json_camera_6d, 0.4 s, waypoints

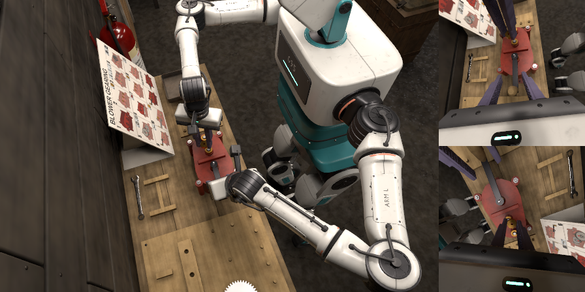R -49 -9 1030, 7 53 85, -97 -16 18, 25. L 0 107 948, -26 7 96, 92 -27 27, 55. Base. Camera 1824, -7 -53 -85
{"right": {"position": [-0.049, -0.009, 1.030], "rotation": [-0.229, 0.833, -0.504, -0.971, -0.159, 0.177], "gripper": 0.025}, "left": {"position": [0.000, 0.107, 0.948], "rotation": [-0.282, -0.959, -0.010, 0.924, -0.274, 0.268], "gripper": 0.055}, "base": [0.000, 0.000, 0.000]}

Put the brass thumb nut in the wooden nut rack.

{"right": {"position": [-0.101, -0.082, 1.122], "rotation": [-0.537, 0.737, -0.411, -0.841, -0.427, 0.334], "gripper": 0.000}, "left": {"position": [-0.006, 0.082, 0.965], "rotation": [-0.280, -0.865, 0.416, 0.960, -0.250, 0.127], "gripper": 0.055}, "base": [0.000, 0.000, 0.000]}
